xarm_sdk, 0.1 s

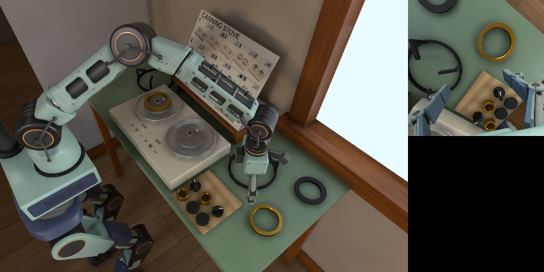R 454 -405 99, -1 1 -100, -65 -76 0, 118. Base. Camera 28 -707 895, 42 51 -75, 78 -62 1
arm.set_servo_cartesian([453.6, -404.7, 99.1, -179.8, 0.7, -40.2])
arm.set_gripper_position(725)
base.move(0.0, 0.0, 0.0)

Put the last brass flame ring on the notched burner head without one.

arm.set_servo_cartesian([454.1, -461.4, 83.9, -180.0, 0.1, -45.8])
base.move(0.0, 0.1, 0.0)
